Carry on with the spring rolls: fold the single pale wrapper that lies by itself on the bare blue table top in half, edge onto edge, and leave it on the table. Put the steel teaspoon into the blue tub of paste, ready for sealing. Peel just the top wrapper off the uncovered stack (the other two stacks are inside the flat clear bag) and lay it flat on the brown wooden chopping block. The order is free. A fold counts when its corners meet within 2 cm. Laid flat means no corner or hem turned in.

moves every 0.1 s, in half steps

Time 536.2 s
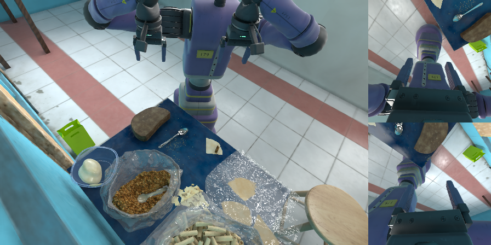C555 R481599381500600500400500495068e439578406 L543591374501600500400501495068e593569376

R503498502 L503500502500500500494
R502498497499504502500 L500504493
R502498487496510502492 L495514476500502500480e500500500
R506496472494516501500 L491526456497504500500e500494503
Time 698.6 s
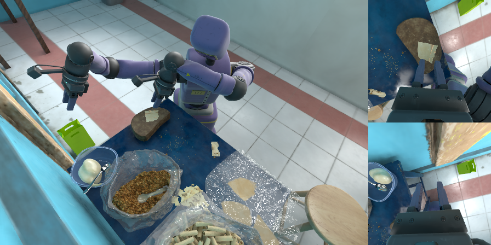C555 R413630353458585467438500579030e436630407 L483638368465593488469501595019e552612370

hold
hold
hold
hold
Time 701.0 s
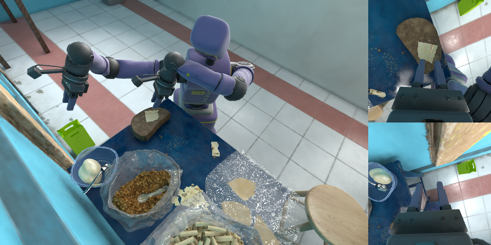C555 R413630353458585467438500579030e436630407 L483638368465593488469501595019e552612370

hold
hold
hold
hold
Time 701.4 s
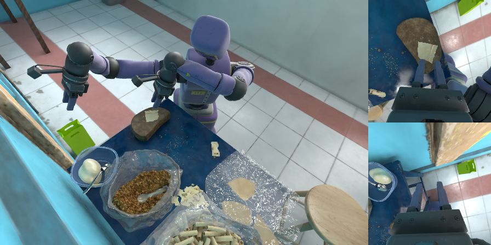C555 R413630353458585467438500579030e436630407 L483638368465593488469501595019e552612370

hold
hold
hold
hold
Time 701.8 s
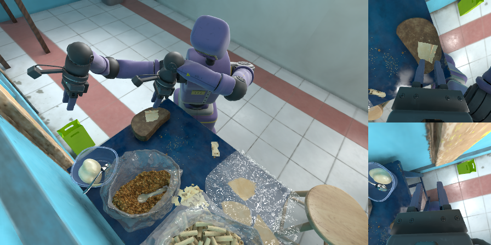C555 R413630353458585467438500579030e436630407 L483638368465593488469501595019e552612370

hold
hold
hold
hold
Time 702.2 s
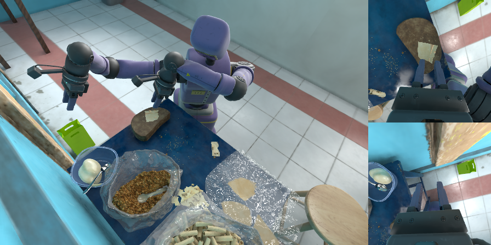C555 R413630353458585467438500579030e436630407 L483638368465593488469501595019e552612370

hold
hold
hold
hold
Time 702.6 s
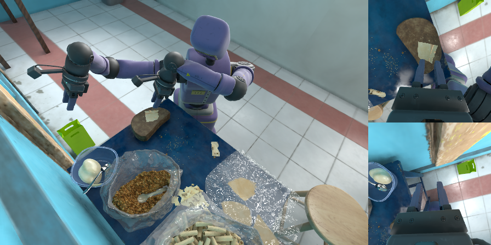C555 R413630353458585467438500579030e436630407 L483638368465593488469501595019e552612370

hold
hold
hold
hold
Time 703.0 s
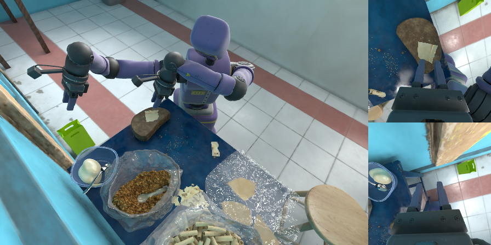C555 R413630353458585467438500579030e436630407 L483638368465593488469501595019e552612370

hold
hold
hold
hold
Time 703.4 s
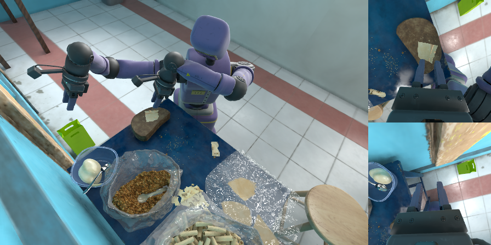C555 R413630353458585467438500579030e436630407 L483638368465593488469501595019e552612370

hold
hold
hold
hold
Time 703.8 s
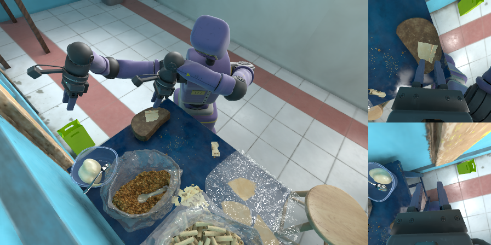C555 R413630353458585467438500579030e436630407 L483638368465593488469501595019e552612370

hold
hold
hold
hold
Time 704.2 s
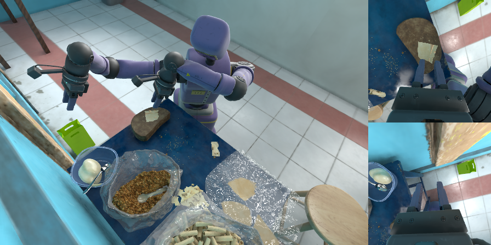C555 R413630353458585467438500579030e436630407 L483638368465593488469501595019e552612370

hold
hold
hold
hold
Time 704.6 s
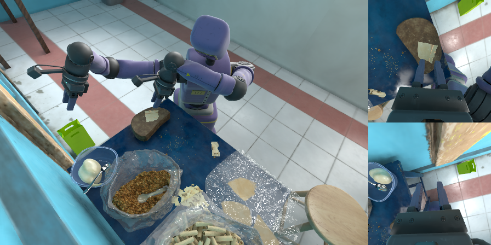C555 R413630353458585467438500579030e436630407 L483638368465593488469501595019e552612370

hold
hold
hold
hold
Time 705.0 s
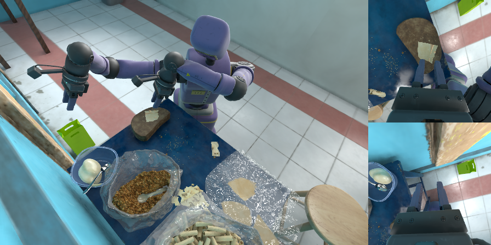C555 R413630353458585467438500579030e436630407 L483638368465593488469501595019e552612370

hold
hold
hold
R503494502 L503494502
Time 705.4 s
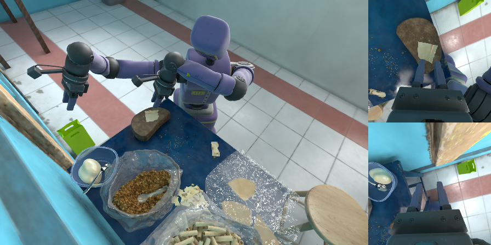C555 R413630353458585467438500579030e436630407 L483638368465593488469501595019e552612370

R502484504e500484500 L502486504e496500499
R502474504e500472503 L502476504e493494500
R502464504e499464504 L502466504e493484502
R502456504e500456503 L502458504499500502500e492476507
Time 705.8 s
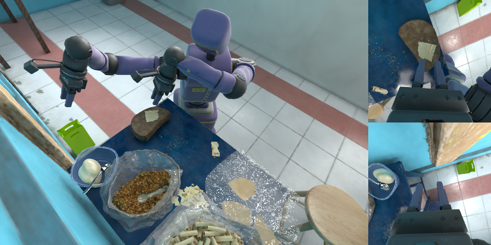C555 R413624354458585467438500579030e436625408 L483633368465593488469501595019e552610370

R503448502e503450500 L502450504e493468510
R503444502497500500500e504450495 L503446502e490464513
R500456503e502460497 L503458502e490472510
R502468501e501468498 L500470503e492478507
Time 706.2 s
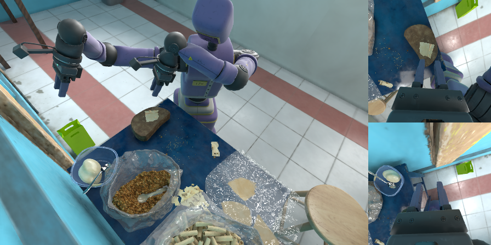C555 R413614354458584466438501579030e436615408 L483622368465593488469501595019e551602373

R502470501e501468498 L502470501e495476506
R503466502e502466497 L503466502e495474506
R503466502e502468497 L503468502e494474505
R503466502e502466497 L503466502e494474505
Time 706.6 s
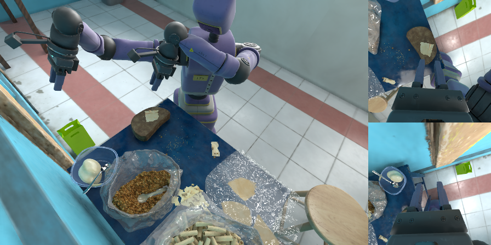C555 R413607354458584466438501579030e437607408 L483616368465593487469501595019e550596374

R503464502e501462498 L502464504e494472508
R502462504e501462498 L502464504e494470508
R502462504e502462497 L503466502e494470508
R502464501e504464495 L503466502e494470508
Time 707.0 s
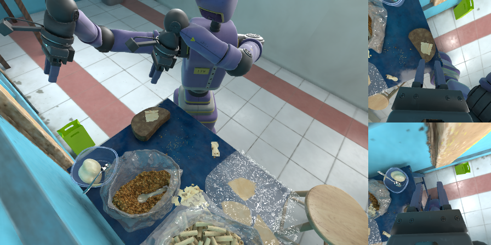C555 R413599354458584466438501579030e437599409 L483608368465593487469501595019e550589375

R502468501e502468494 L502468501e494472508
R503468502e502470494 L502468501e494472508
R503470502e502470497 L503470502e495472506
R503470502e502470497 L503472502e496472505
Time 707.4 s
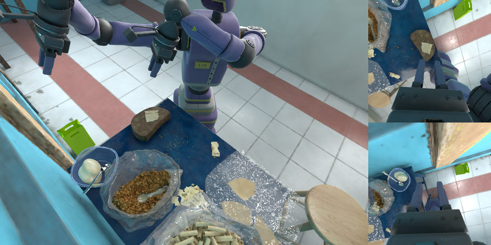C555 R413592354458584466438501579030e437593409 L483601368465593487469501595019e549583377

R503468502e502466497 L503468502e495470506
R503464502e503464492 L503464502e494466508
R503464502500500500500e503468492 L502466504e494468508
R502466501e503468492 L503468502e495468506
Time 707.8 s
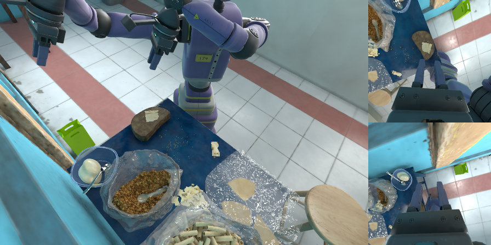C555 R413585354458585466438501579030e437585408 L483594368465593487469501595019e549576378

R502466501502500501500e502466494 L503468502e497466508
R503472502e502470497 L503472502500500500500e496470505
R503482502e501482498 L503482502e498480503
Re501494496 L503494502
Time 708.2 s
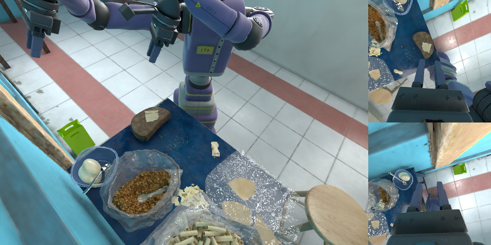C555 R413580353458585467438500579030e438579408 L483588368465593488469501595019e550569379

R502498501
hold
hold
hold
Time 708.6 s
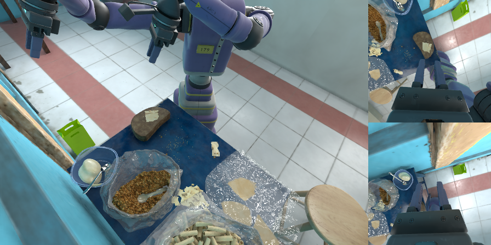C555 R413580353458585467438500579030e438579408 L483588367465593488469501595019e550569379

R505498504
L503498502
hold
hold
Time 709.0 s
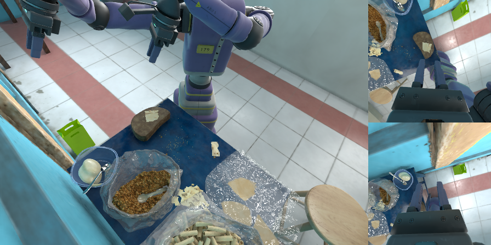C555 R413580353458585467438500579030e438579408 L483588367465593488469501595019e550569379

hold
hold
hold
hold
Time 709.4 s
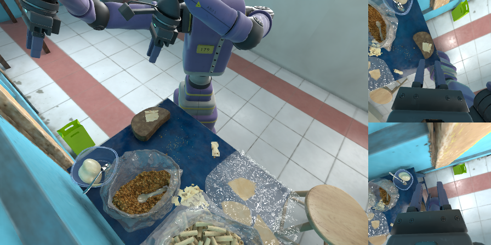C555 R413580353458585467438500579030e438579408 L483588367465593488469501595019e550569379

hold
hold
hold
R512506504501492498500 L521502496500494500500e515498494
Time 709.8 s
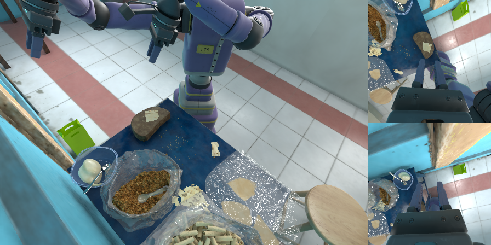C555 R413580353458585467438500579030e438579408 L483588367465593488469501595019e550569379

R525518504505486496500 L541508485502484501500e535500484
R538528506508480496500 L562512474502476501500e554504478
R548538506510472493500 L579516464500470500500
R552542507510468493500 L587518460501466498500
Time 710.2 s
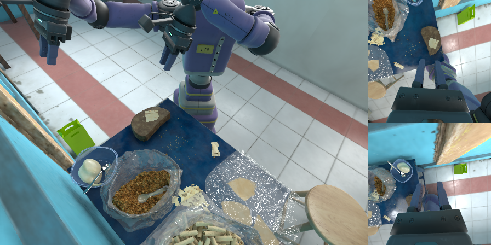C555 R421586354466588466426498568030e436581413 L495591361466592482453500588019e562570374

R554544508512466494500 L589518461501464498500
R554546508513466492500 L589518464501462498500
R554544508512468491500 L591518468501462498504
R554544508512468491500 L591516478501464498500
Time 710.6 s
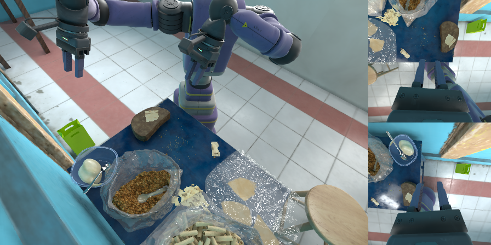C555 R432596355479592467412497547030e435581418 L515595353473593474430500572022e578574372

R554544508513466492500 L591514488502464497500
R554544508513466492500 L592514497504464498500
R554544508512466494500 L592514504504464498500e573494519
R554542511511466496500 L591512508504462498500e572486524
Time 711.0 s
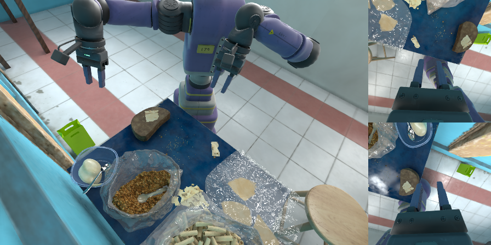C555 R444607356491596473403498523030e435582420 L535599351481593470413499550023e595576374

R552540514511466496500 L592510511504462498504
R551538515512466497500 L592512511505464496500
R550538517511466498500 L592512511505464496503e563496539
R548536519510466500500 L587510510504464498500e556490542
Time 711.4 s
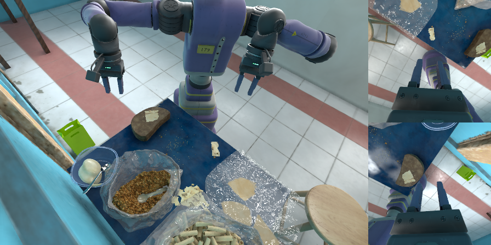C555 R455616358499598480400499496030e435583419 L555602353491595469403499524029e610576382

R547536520510466503503 L582510511504468498500
R548534519510466503500 L561508508502476497500
R548534519510466503500 L541504505501484498500
R546534519509466502496 L522500504501492498500
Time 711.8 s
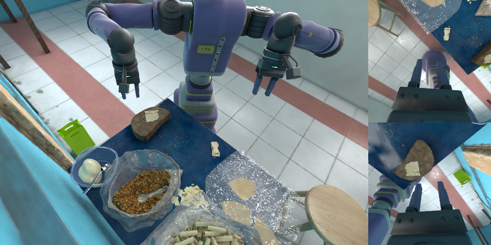C555 R466625362501599488405498470033e436585415 L569604355498595469400500505029e618577389

R546536519509468502500 L508498503501496498504
R544538521510468503500
R544542518510466503500
R540552517509466502500
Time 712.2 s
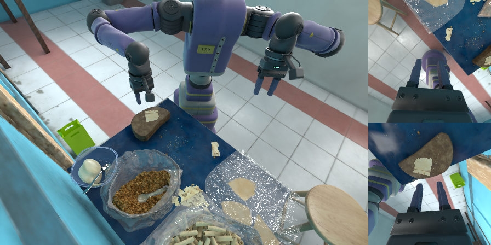C555 R476634366502600496416499446029e437589409 L569604355499595470400500503033e619577390

R535556514506470502500 L500500503499500502497
R526546509503478502500 L500500503
R515532506502486501500
R506516505500492500500
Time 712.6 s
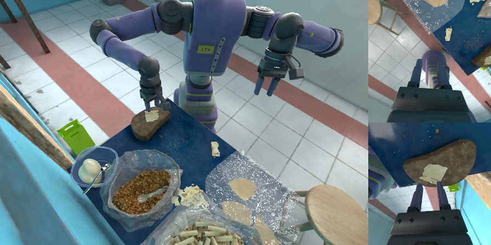C555 R481644368500600500427500432029e439594405 L569604355499595469400500503030e619577390

R502502504
hold
hold
hold
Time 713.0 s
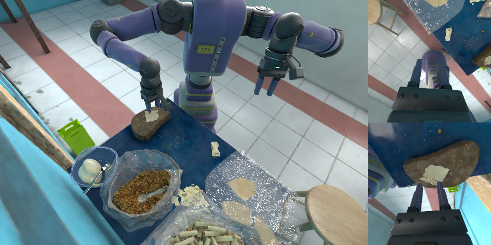C555 R482645368501600500428500431029e439594405 L569604355499595469400500503030e619577390

hold
hold
R500498500 L502498501
hold
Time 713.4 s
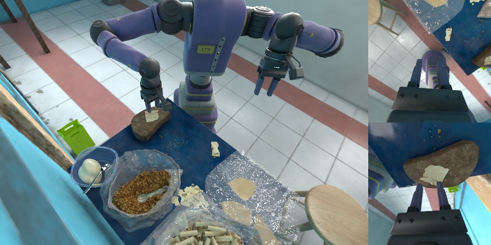C555 R482645368501600500427500431029e439594405 L569604355499595469400500503030e619577390

hold
hold
hold
hold
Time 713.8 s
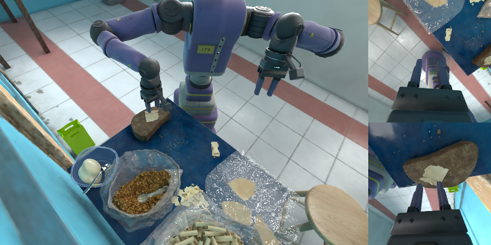C555 R482645368501600500427500431029e439594405 L569604355499595469400500503030e619577390

hold
hold
hold
hold
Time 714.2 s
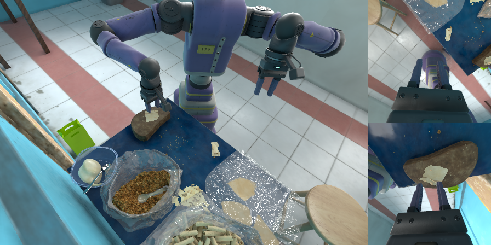C555 R482645368501600500427500431029e439594405 L569604355499595469400500503030e619577390

hold
hold
hold
hold
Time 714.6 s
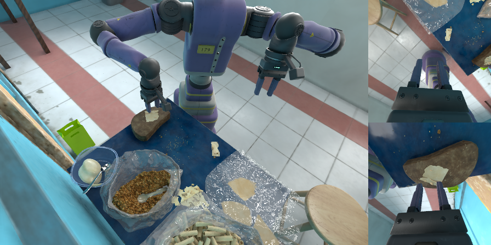C555 R482645368501600500427500431029e439594405 L569604355499595469400500503030e619577390

hold
hold
hold
hold
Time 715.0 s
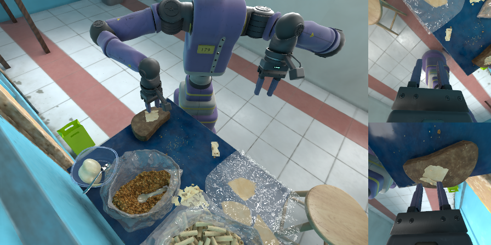C555 R482645368501600500427500431029e439594405 L569604355499595469400500503030e619577390

hold
hold
hold
hold
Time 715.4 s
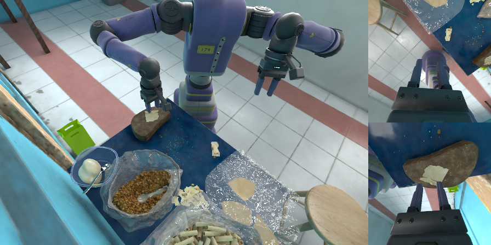C555 R482645368501600500427500431029e439594405 L569604355499595469400500503030e619577390

hold
hold
hold
hold
